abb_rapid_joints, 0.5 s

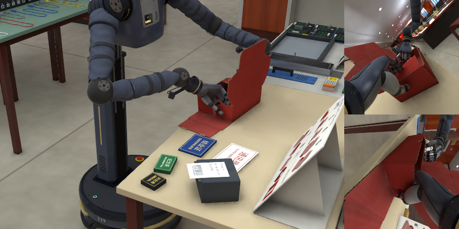R joints 29 44 -62 117 16 -40 -27, 502 -86 833, 74 -8 -66, 9 100 -3, 0, tips 16 38 124, 21 50 125, 3 50 123, -13 49 121, -28 49 109. L joints 30 44 -39 86 123 -65 -92, 492 136 876, 10 -58 -81, 9 81 -57, 46, tips 15 -17 124, 21 -77 126, 4 -77 126, -12 -77 122, -27 -79 109. Torso joints 701. Base. Camera 1098 -1535 1624, -44 77 -46, 87 50 1
T_ROB_R: MoveAbsJ [28.8,43.8,-61.7,117.0,15.8,-40.0,-27.2], vmax, fine, tool0;
T_ROB_R: g_MoveTo 0.0;
T_ROB_R: Set_thumb [15.6,37.9,124.1];
T_ROB_R: Set_index [20.9,49.6,125.4];
T_ROB_R: Set_middle [2.9,49.5,123.0];
T_ROB_R: Set_ring [-12.6,49.0,121.1];
T_ROB_R: Set_little [-27.6,48.6,109.1];
T_ROB_L: MoveAbsJ [30.2,43.9,-38.7,86.3,122.7,-65.3,-91.5], vmax, fine, tool0;
T_ROB_L: g_MoveTo 45.5;
T_ROB_L: Set_thumb [15.2,-16.6,124.2];
T_ROB_L: Set_index [21.2,-77.5,125.9];
T_ROB_L: Set_middle [4.0,-76.8,125.5];
T_ROB_L: Set_ring [-12.2,-77.0,121.6];
T_ROB_L: Set_little [-27.4,-79.3,108.8];
Set_torso [700.7];
Set_base [0.0,0.0,0.0];

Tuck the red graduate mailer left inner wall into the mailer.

T_ROB_R: MoveAbsJ [28.9,43.6,-61.8,116.4,16.0,-40.1,-27.2], vmax, fine, tool0;
T_ROB_R: Set_thumb [20.6,73.9,105.1];
T_ROB_R: Set_index [18.8,29.8,116.4];
T_ROB_R: Set_middle [4.9,40.5,118.0];
T_ROB_R: Set_ring [-12.1,45.5,119.4];
T_ROB_R: Set_little [-27.5,48.5,109.0];
T_ROB_L: MoveAbsJ [39.9,44.3,-49.7,92.1,101.3,-62.0,-74.5], vmax, fine, tool0;
T_ROB_L: g_MoveTo 44.7;
T_ROB_L: Set_thumb [15.2,-16.7,124.2];
T_ROB_L: Set_index [20.5,-75.6,124.9];
T_ROB_L: Set_middle [4.1,-76.9,125.6];
T_ROB_L: Set_ring [-12.2,-77.9,121.9];
T_ROB_L: Set_little [-27.3,-79.4,108.8];
